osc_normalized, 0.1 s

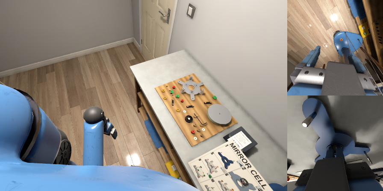R 272 -656 16, -16 24 -96, -84 -55 0, 11. L 264 287 155, 0 0 -100, 0 -100 0, 94. Base. Camera 97 22 881, 53 17 -83, 31 -95 0

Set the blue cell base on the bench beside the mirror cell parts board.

[0.012, -0.016, 0.056, 0.000, 0.000, 0.000, 0.45, 0.000, 0.000, 0.000, 0.000, 0.000, 0.000, -1.00, 0.000, 0.000, 0.000]
